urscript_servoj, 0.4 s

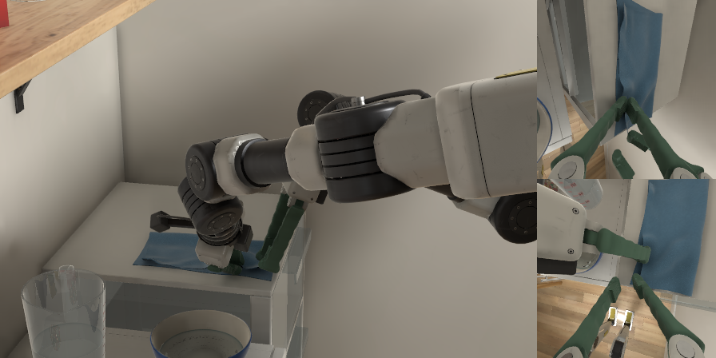R joints 37 -3 -18 103 46 -102 -41, 578 -161 922, 32 22 -92, 29 -95 -12, 24. L joints 93 -11 -105 34 -35 25 137, 643 -178 897, 3 -67 -74, -15 -74 66, 0. Torso joints 522. Camera 351 1103 1582, 17 -91 -38, -98 -18 1
servoj([0.6519, -0.0527, -0.3162, 1.8063, 0.8008, -1.7759, -0.7121]) # right
rq_move(207) # right
servoj([1.6187, -0.1855, -1.8287, 0.5981, -0.6087, 0.4401, 2.3872]) # left
rq_move(255) # left
set_torso([0.522])

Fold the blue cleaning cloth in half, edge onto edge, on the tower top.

servoj([0.6609, -0.0428, -0.3087, 1.8125, 0.7957, -1.7921, -0.7128]) # right
servoj([1.6166, -0.1890, -1.8316, 0.5912, -0.6079, 0.4421, 2.3865]) # left
